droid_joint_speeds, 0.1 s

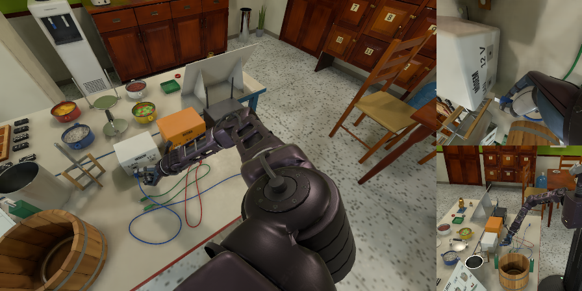R joints 54 48 -99 78 -122 -1 10, 562 -162 69, 76 65 -2, -1 -2 -100, 3, tips 14 28 105, 13 49 105, 6 38 52, -9 36 47, -18 35 43. Torso joints 751. Base. Head -52 51. Camera 98 -63 686, 39 -50 -78, -79 -61 0

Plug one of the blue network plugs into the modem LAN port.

[0.45, -0.25, -0.91, -0.38, 0.16, -0.45, 0.41, 1.00, 0.000, 0.000, 0.000, 0.000, 0.000, 0.000, 0.000, 0.000, 0.000, 0.000, 0.000, 0.000, 0.000, 0.000, 0.000, 0.000, 0.000, 0.000, 0.00, 0.00, 0.00]
